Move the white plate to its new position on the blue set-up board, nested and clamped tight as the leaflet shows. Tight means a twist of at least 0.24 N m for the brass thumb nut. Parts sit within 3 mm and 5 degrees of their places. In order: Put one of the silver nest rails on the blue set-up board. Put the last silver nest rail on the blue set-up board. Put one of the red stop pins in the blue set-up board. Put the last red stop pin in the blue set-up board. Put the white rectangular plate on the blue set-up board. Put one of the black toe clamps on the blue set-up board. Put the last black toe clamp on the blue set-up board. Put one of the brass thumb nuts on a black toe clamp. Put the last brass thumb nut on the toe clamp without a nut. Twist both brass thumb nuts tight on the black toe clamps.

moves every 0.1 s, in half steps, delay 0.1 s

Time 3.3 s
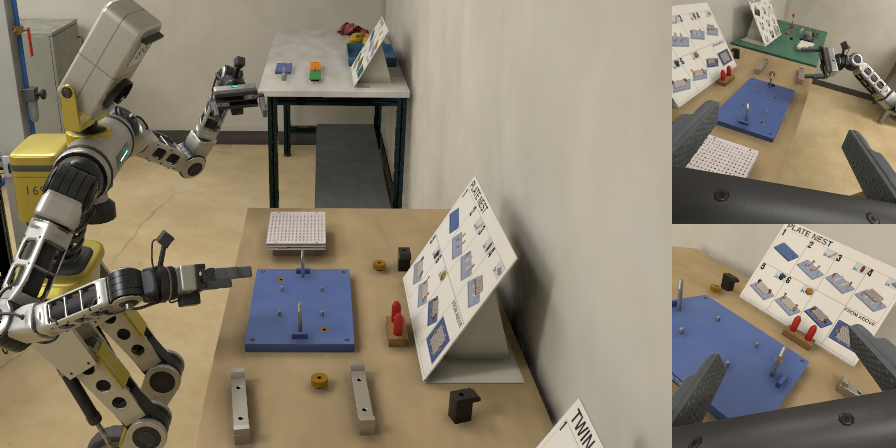C524 R462680592590511541540442428110e348705586 L447642737522522405403505478110e400692798

R568486477489516481500e535484473
R566484476487518481500e537480472
R565484474482520481500e536476470
R563484473480520480500e536472470
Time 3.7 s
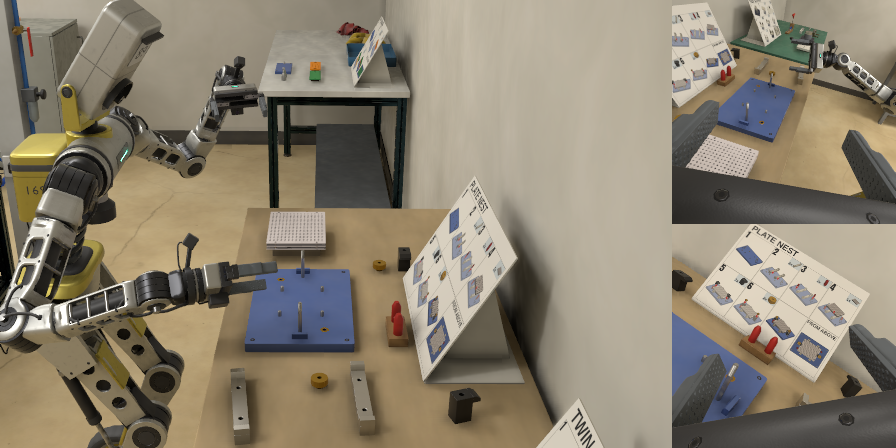C524 R477677587596500529521431431110e356702579 L447642737522522405403505478110e400692798

R557482471477522478500e536470470
R552480468475524477500e534466471
R547478466472524476500e534462471
R540476464467524474500e533458473
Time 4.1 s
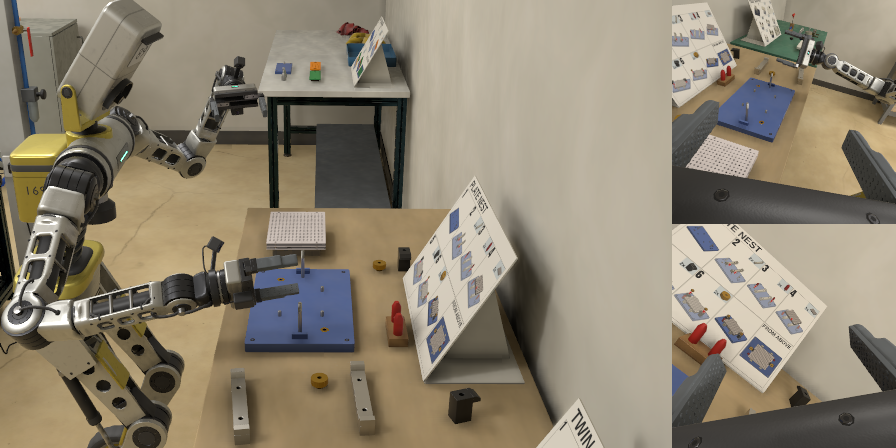C524 R490673581598488514498418443110e364695573 L447642737522522405403505478110e400692798

R531472463465524472500e531456474
R523466458462526471500e530454477
R512460457459526470500e528450477
R500454460455526469500e524446479
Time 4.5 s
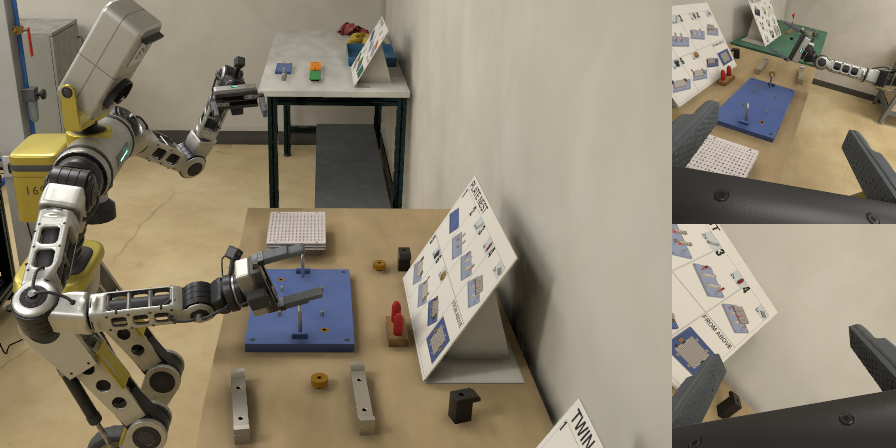C524 R496666572595468502470409471110e371685567 L447642737522522405403505478110e400692798

R489448464452524466500e521446482
R478440470448522461500e517442483
R465434479443520459500e512442485
R449430499435514455500e510442488
